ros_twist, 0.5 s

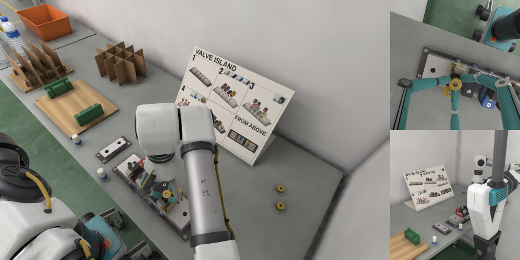R 299 -302 107, 0 2 -100, 20 98 2, 20, tips 0 -16 199, 16 8 199, -14 8 199. Base. Camera 134 -532 696, 51 42 -75, 65 -76 2

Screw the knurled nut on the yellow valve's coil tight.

twist: {linear: {x: 0.000, y: 0.000, z: 0.000}, angular: {x: 0.00, y: 0.00, z: 0.00}}
gripper: {position: 0.031}
thumb: {thumb_x: 0.000, thumb_y: -0.027, thumb_z: 0.006}
index: {index_x: 0.017, index_y: 0.011, index_z: 0.003}
middle: {middle_x: -0.022, middle_y: 0.020, middle_z: 0.007}
cmd_vel: {linear: {x: 0.000, y: 0.000}, angular: {z: 0.000}}
